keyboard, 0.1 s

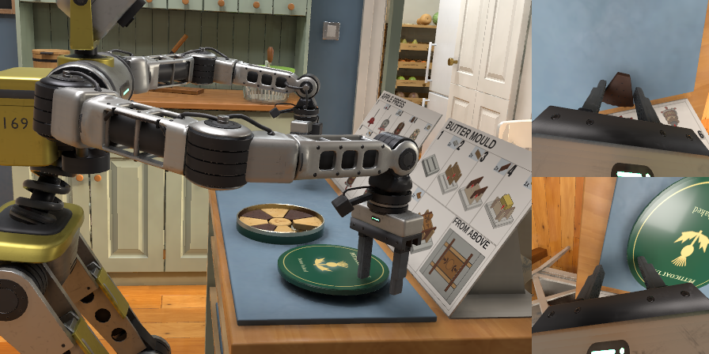R 207 411 910, 0 100 0, -60 0 80, 60. L 119 391 1595, 0 100 1, 35 -1 94, 49. Base. Camera 471, 1 26 96, 100 -5 0

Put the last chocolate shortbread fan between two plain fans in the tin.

L> a1 r1 s24 e1 x3
